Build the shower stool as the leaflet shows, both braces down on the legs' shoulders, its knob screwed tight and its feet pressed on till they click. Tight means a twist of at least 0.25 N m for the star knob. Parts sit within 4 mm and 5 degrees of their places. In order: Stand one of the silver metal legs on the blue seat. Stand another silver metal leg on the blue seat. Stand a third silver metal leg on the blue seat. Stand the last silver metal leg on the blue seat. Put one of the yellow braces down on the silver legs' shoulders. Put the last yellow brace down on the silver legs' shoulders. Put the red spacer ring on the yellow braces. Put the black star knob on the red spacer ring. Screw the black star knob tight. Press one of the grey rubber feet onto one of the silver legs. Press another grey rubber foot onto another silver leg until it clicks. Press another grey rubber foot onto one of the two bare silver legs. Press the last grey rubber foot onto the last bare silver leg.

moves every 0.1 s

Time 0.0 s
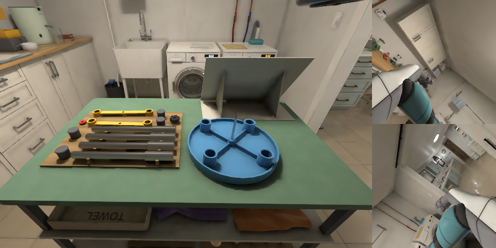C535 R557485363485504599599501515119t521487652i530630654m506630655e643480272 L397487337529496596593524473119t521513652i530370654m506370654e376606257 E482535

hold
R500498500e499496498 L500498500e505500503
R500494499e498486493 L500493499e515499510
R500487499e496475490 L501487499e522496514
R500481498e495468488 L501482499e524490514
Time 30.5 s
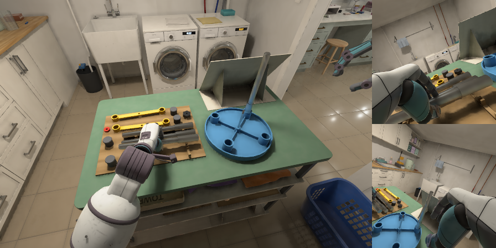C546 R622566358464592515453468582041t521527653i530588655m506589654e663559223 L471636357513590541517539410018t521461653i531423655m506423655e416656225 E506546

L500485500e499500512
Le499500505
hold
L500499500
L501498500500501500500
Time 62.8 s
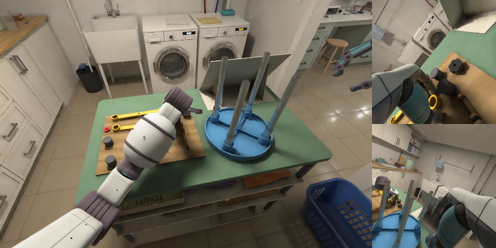C546 R622566358464592515453468582041t521527653i530588655m506589654e663558223 L476645396470595500514504401041t521473653i529412654m505411654e429637287 E506546

Lt500497500i500501500m500501500
Lt500494500i500504500m500505500
Lt500491500i500508500m500508500
Lt500489500i500510500m500510500
Lt500497500i500504500m500511500
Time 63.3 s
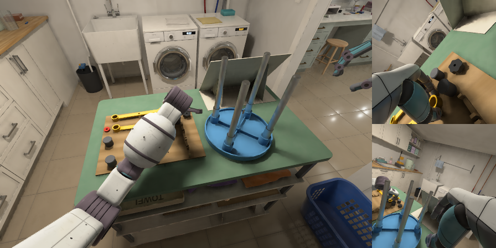C546 R622566358464592515453468582041t521527653i530588655m506589654e663559223 L476645396470595500514504401028t521466654i530417655m505419655e429637287 E506546

Lt500496499i500503499m501500500
Lt501484495i500509497m501501498
Lt502479493i500511496m501501497
L500501500t502481495m500504498
Lt502481495i500515496m500507498
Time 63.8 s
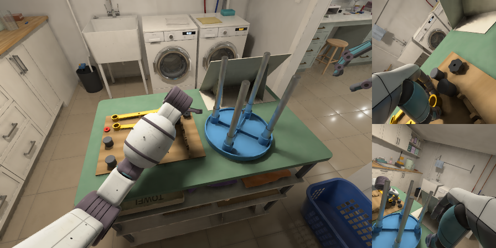C546 R622566358464592515453468582041t521527653i530588655m506589654e663558223 L476645396470595500514504401026t521464653i530417654m506418654e429637287 E506546

L499501500t502481495m500508498
Lt502480494i499516496
Lt503479494
Lt503477493i499516496
Lt504475492i499517495m501507497
Lt504472491i499519494m501508497
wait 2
L500495500
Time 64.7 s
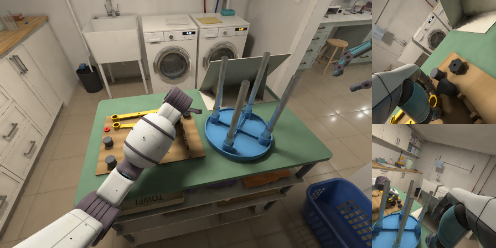C546 R622566358464592515453468582041t521527653i530588655m506589654e663559223 L476645396470595500514504401025t521464653i530418654m506420654e429637286 E506546

L500488500
L500479500
L500472500
L501466500
L501463500
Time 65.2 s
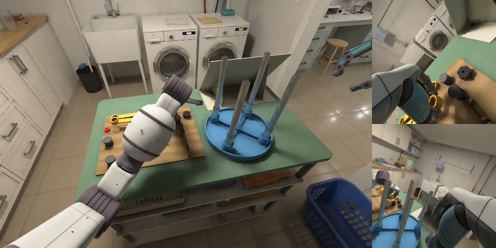C546 R622566358464592515453468582041t521527653i530588655m506589654e663558223 L476632396471596500514504401025t521464653i530418654m506419654e430634290 E506546

L500466500
L500473500
L500484500
hold
hold
